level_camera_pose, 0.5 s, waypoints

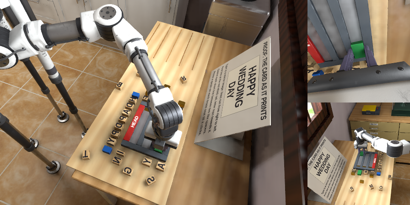R 68 666 266, 0 100 1, 94 1 -33, 30. Base. Camera 710, 6 82 56, 100 -7 0
R517667316500600501594501467030 B500500500

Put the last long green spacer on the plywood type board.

R517663317500600501594501467022
